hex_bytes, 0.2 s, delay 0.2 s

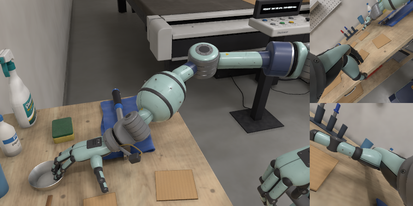R -218 551 465, -38 92 -7, -90 -38 -19, 88, tips 122 1 32, 21 102 125, 4 107 125, -12 103 121. L 246 422 309, 1 100 0, 100 -1 8, 38, tips 15 -20 124, 21 -73 125, 4 -74 125, -13 -74 122. Camera 555, 0 55 83, 100 1 0

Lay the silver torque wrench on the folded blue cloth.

7DD85C68780080080012480080080080080080080080080080080080080080080080080080099C800800800800800800800800800800800800
